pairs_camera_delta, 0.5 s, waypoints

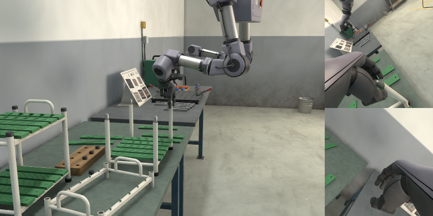R 54 -189 2134, -22 94 26, -96 -25 8, 28, tips 16 26 124, 23 70 125, 5 70 125, -11 40 66, -27 38 59. L 41 -17 1622, 3 97 24, -20 24 -95, 25, tips 14 -25 125, 22 -66 126, 5 -65 125, -12 -41 59, -27 -39 53. Base. Camera 556, 0 -98 -21

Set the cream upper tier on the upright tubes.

R: position x=-64 y=+24 z=-27 rotation rx=-9.3 ry=-12.7 rz=-11.0 grip=+5 thumb thumb_x=-1 thumb_y=-4 thumb_z=+1 index index_x=+0 index_y=+1 index_z=+0 middle middle_x=+0 middle_y=+1 middle_z=+0 ring ring_x=+0 ring_y=+0 ring_z=+0 little little_x=+0 little_y=+0 little_z=+1 | L: position x=-9 y=-47 z=-8 rotation rx=+0.1 ry=-1.9 rz=-0.8 grip=-1 thumb thumb_x=+1 thumb_y=-1 thumb_z=+0 index index_x=+0 index_y=+0 index_z=+0 middle middle_x=+0 middle_y=-1 middle_z=+0 ring ring_x=+0 ring_y=+1 ring_z=+7 little little_x=+0 little_y=+1 little_z=+5
